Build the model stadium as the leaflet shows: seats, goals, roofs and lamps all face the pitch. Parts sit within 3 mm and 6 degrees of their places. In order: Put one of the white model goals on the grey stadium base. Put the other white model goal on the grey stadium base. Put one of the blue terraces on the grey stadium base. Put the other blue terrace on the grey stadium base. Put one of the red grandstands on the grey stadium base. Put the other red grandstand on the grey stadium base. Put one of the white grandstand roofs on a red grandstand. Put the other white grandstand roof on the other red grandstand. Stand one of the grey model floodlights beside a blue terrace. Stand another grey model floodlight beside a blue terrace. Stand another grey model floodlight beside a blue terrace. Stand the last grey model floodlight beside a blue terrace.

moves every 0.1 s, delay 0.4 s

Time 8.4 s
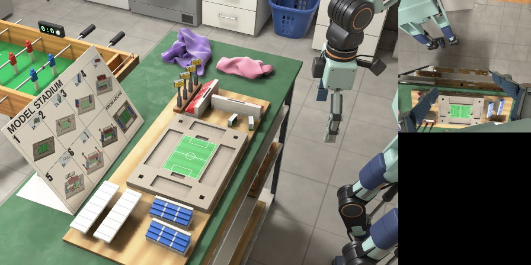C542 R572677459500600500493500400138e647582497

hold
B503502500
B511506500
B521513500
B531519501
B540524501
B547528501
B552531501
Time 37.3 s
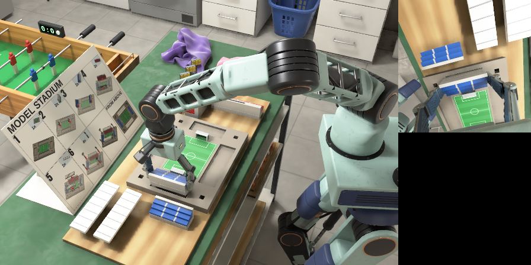C542 R478736464506600506408503539109e540620427

R498503498
R497501499498500502500
R498501500497500503500
R499502501496500504500
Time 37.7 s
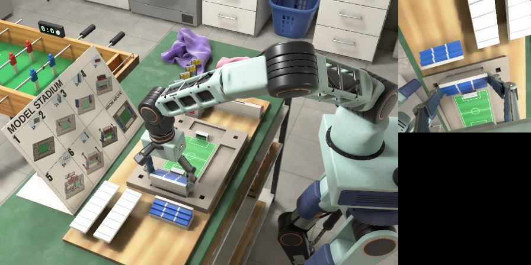C542 R478737464507599507408504540109e540621427

R500503501496500504500
R501504500498500503500
R501504500
R501503500
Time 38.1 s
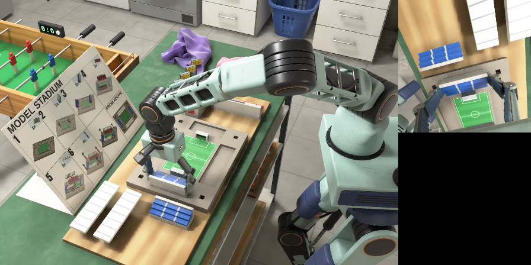C542 R477738465504600503408502540109e539619430

Re500502497
hold
R500501500500500500500
hold
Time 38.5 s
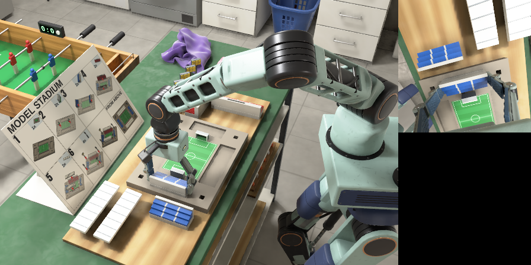C542 R478740465501600501408500540109e540618431

hold
R500501500500500500514
R501501500500500500512
hold
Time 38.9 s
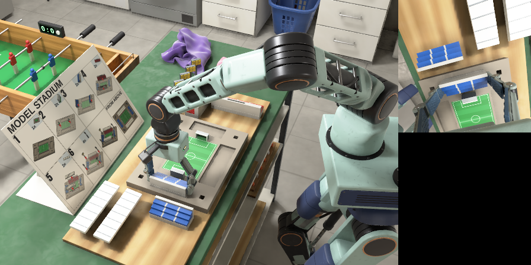C542 R478740465500600501408500540109e540618430

hold
R499496501
R499490501
R500481496
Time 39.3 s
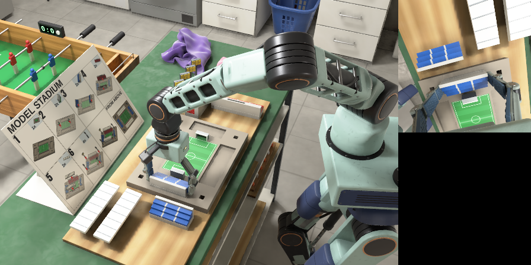C542 R478740465500600501408500540122e540618430

R501472488
R502475475500500500505
R504488461
R504501456e515503479
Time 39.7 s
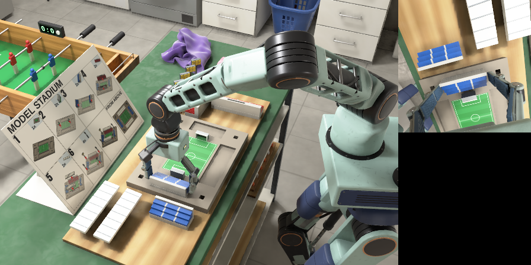C542 R478737465500600501408500540122e542616430

R504509461500499500500e509507481
R502512475e503508488
R500512489
R500509498
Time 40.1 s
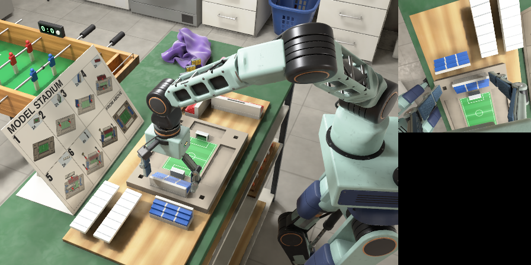C542 R479729452500600500408500540127e550613424

R500505501
hold
hold
R500500499
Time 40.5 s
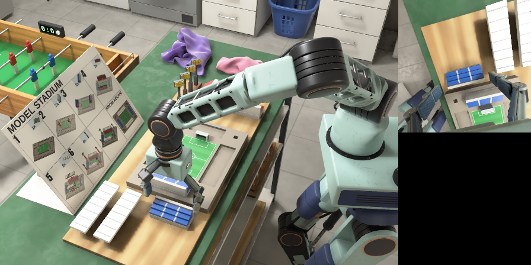C542 R480734443500600501408499539127e550616421

hold
hold
hold
R499505501
R499510501
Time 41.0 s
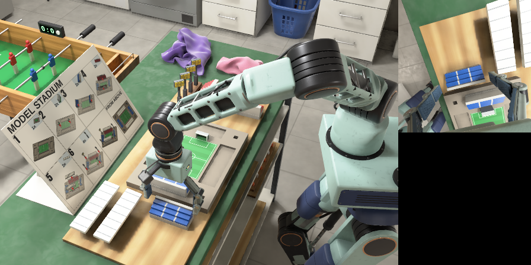C542 R480735443500600500408500539127e550616421

R499514500
R500516499
R501514500
R501509500
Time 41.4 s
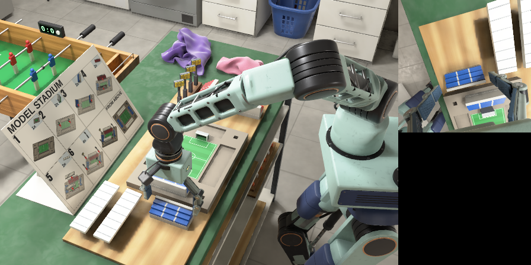C542 R480737443500600500408500539127e549617421

R500504500
hold
hold
R500500500500500499475
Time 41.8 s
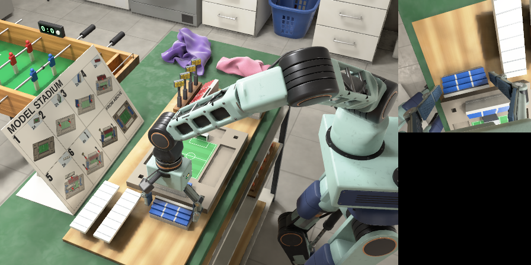C542 R480743443500600500408500539127e546620420

hold
hold
hold
hold
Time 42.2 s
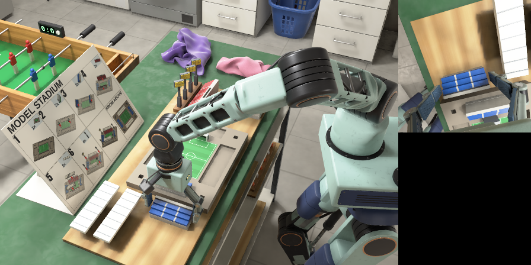C542 R480743443500600500408500539124e546620420

hold
R500499500
R500493500
R500484501
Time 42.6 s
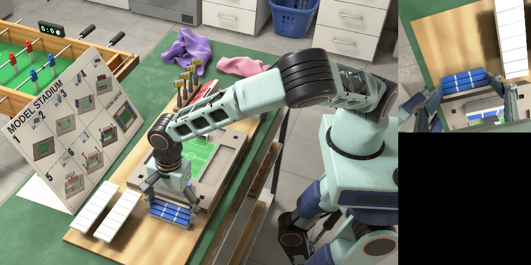C542 R480743443500600500408500539109e546620420

R501472505
R503463511500500501500
R507463523499500501500e514476513
R511470537e509478518
R513484546499500500500e502483522
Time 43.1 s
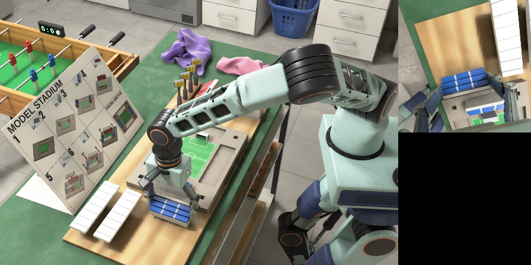C542 R480736444500600500408500539109e549616422

R514496549
R515502549499501501500
R514503549
R514503550500500501500
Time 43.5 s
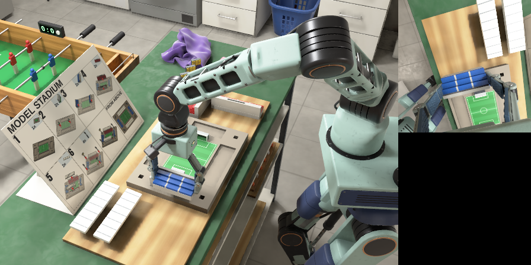C542 R484724458499600499408499539109e553606429

R514503550500500501500
R514503549499500501500e490497525
R515503549499500501500e489499526
R516504549499500501500e489499528
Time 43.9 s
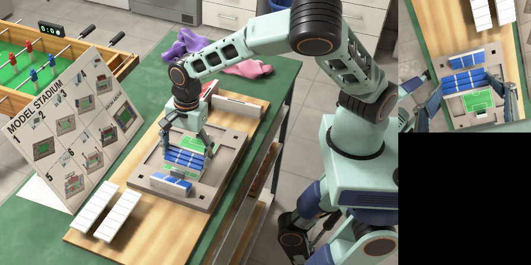C542 R490725480497600497408499539109e549603441

R516504551
R515504550500500501500
R514505546500500502500
R512511537
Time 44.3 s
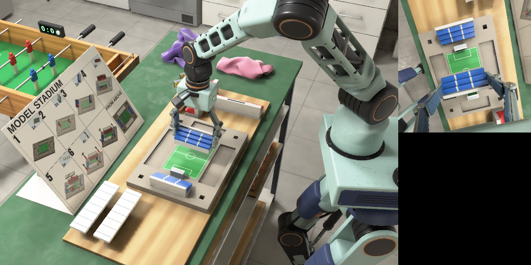C542 R496726502495600495408498539109e544602453

R508516528500501501500
R504516515
R502512506
R502507501
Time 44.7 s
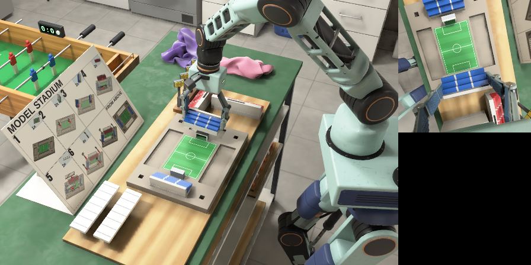C542 R502730522493600494408496539109e539603467

R501503500
hold
R500501500
hold
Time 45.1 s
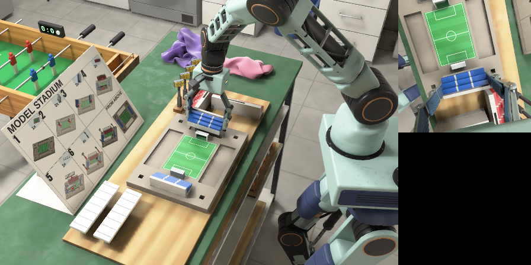C542 R504735526493600494408496540109e536606471

R500500500
hold
hold
R501500500
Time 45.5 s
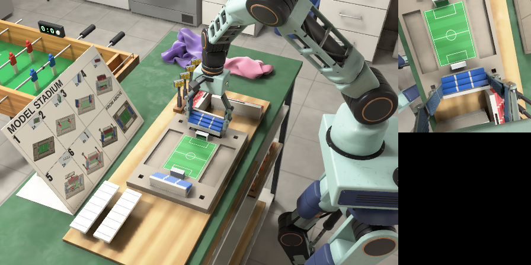C542 R504736526493600494408496540109e536607472

R502502500
R502504499
R501506499
R502505500500500499500
R504502502501500499500
R504501502502500499500
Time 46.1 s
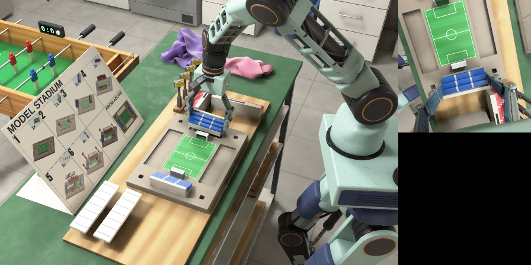C542 R504737526493600494408496540109e536607472

R503501500503500497500
R502503499504500495500
R501504499503500495500
R501504499502500496500
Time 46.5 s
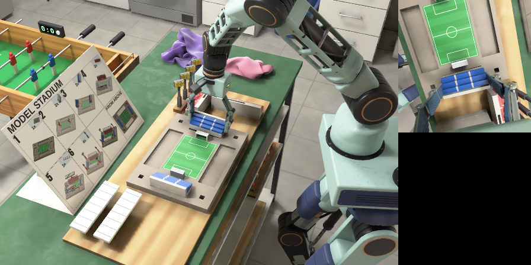C542 R505738526494600495408496540109e535607472

R501504499
R501504500
hold
hold
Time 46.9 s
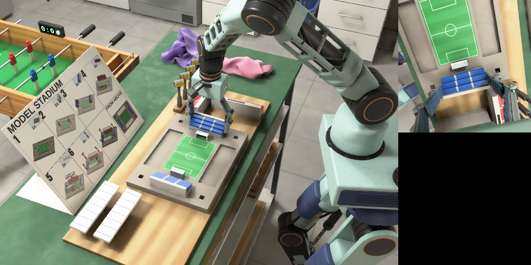C542 R505739526500600500408500540109e533610467

hold
R502500500500500500514
R502500500500500500512e498502497
Re498503497
R499500499
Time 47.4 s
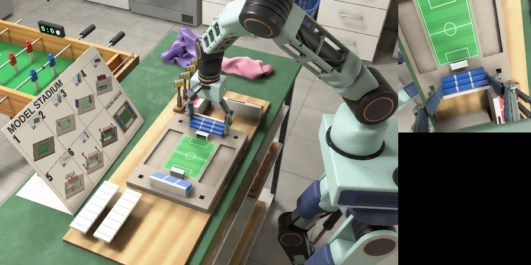C542 R505740526500600500408500540109e532611467

R499497500
R500490500
R501481501500498500500
R502471503500495500500
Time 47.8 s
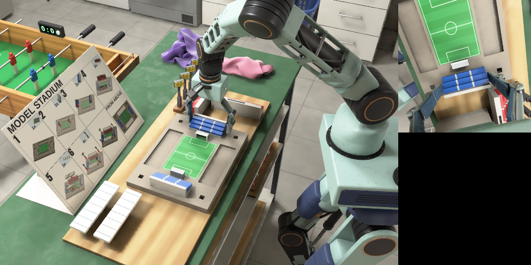C542 R505740526500600500408500540122e532611466

R507469509500487500500
R514476516499474499500
R519485522499466499460
R520492525500462500460
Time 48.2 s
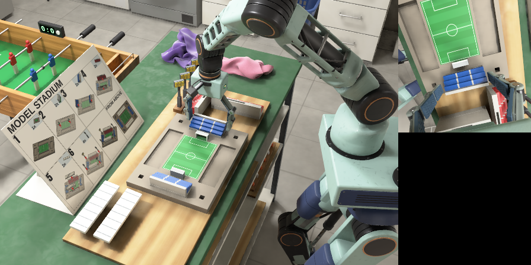C542 R505734526500600500407500537122e536607465

R521496525500461500460
R521498525500461500460
R520499524500461500460e511494524
R521500524500461500463e511496523
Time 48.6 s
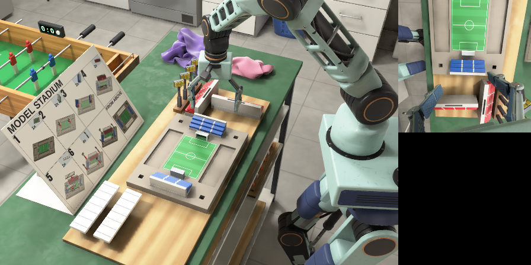C542 R512725534500600500400500497119e544600474

R520500523500462500500e512496523
R517501521500466500500e510498520
R514504517501472500500
R511508513501478500500
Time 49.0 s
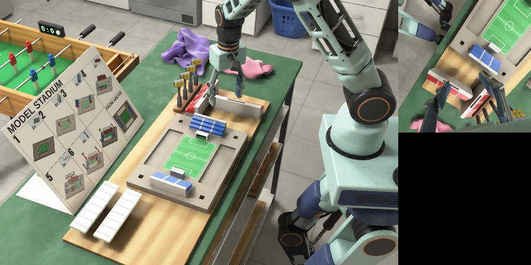C542 R521724545500600500419500441068e549597485

R508509509500486500500
R504510504500494500500
R501509501500498500500
R500506500
